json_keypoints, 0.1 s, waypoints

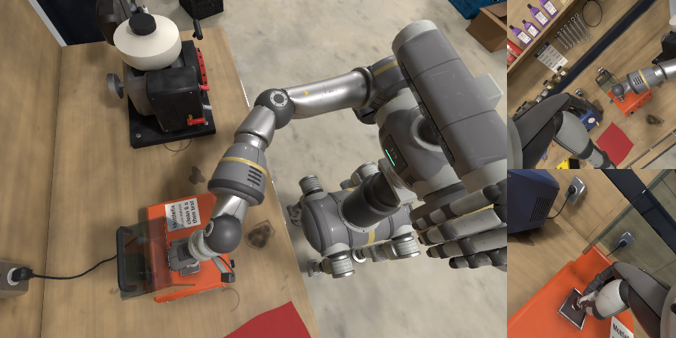R 741 103 149, 4 -2 -100, 100 1 4, 7, tips 13 28 105, 18 48 105, 4 48 106, -10 42 102, -23 43 92. L 384 197 574, 0 0 -100, -100 0 0, 81, tips 13 10 103, 18 -89 104, 3 -89 105, -11 -90 102, -24 -88 86. Camera 632 211 837, -15 -42 -90, -97 25 5
{"right": {"points": [736.3, 105.9, 269.2, 727.2, 103.2, 148.8, 754.0, 103.3, 149.8], "thumb": [13.3, 28.4, 104.6], "index": [18.1, 47.6, 105.4], "middle": [3.5, 48.1, 105.6], "ring": [-10.4, 41.9, 102.5], "little": [-23.5, 43.4, 91.8]}, "left": {"points": [383.9, 196.6, 693.7, 333.8, 196.5, 573.6, 434.4, 196.5, 573.8], "thumb": [12.6, 10.3, 103.3], "index": [17.8, -89.0, 104.3], "middle": [3.3, -89.5, 105.3], "ring": [-10.6, -90.1, 102.1], "little": [-23.6, -87.9, 85.7]}}

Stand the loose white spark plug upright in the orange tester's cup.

{"right": {"points": [737.2, 105.4, 269.7, 731.4, 102.8, 149.4, 751.4, 102.9, 150.1], "thumb": [13.3, 35.4, 102.6], "index": [17.6, 42.7, 103.7], "middle": [3.5, 45.1, 104.6], "little": [-23.4, 43.4, 91.8]}, "left": {"points": [384.3, 196.7, 693.5, 334.1, 196.6, 573.5, 434.7, 196.6, 573.5]}}
